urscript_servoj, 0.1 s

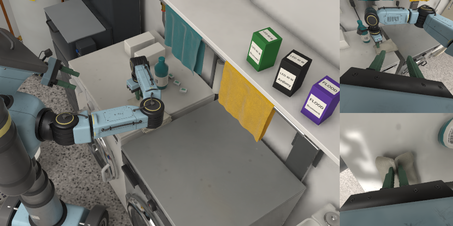R joints 80 64 -85 94 86 -87 -18, 457 -389 60, -1 0 -100, 74 -67 -1, 13. L joints 73 6 -60 129 -124 70 31, 270 -170 298, 17 -88 -45, -99 -15 -7, 58. Torso joints 264. Camera -727 -746 1422, 63 11 -77, 21 -98 3
servoj([1.4020, 1.1141, -1.4777, 1.6470, 1.4990, -1.5200, -0.3057]) # right
rq_move(225) # right
servoj([1.2681, 0.0991, -1.0505, 2.2478, -2.1719, 1.2271, 0.5401]) # left
rq_move(120) # left
set_torso([0.264])

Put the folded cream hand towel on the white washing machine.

servoj([1.4055, 0.9955, -1.4707, 1.5685, 1.4841, -1.5291, -0.2839]) # right
rq_move(239) # right
servoj([1.2676, 0.0994, -1.0505, 2.2478, -2.1715, 1.2262, 0.5394]) # left
